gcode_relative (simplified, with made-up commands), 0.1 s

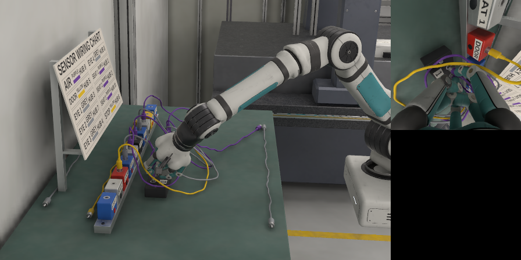R 719 190 66, 54 -41 -74, 19 -79 58, 22, tips 0 23 109, 9 -5 145, -16 -18 82, -6 8 144, -23 -8 147. Base. Camera 475 1664 738, 9 -93 -35, -100 -10 2

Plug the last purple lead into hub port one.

G91 G1 X0.0 Y0.0 Z0.0 A0.0 B0.0 C0.0 S20.2
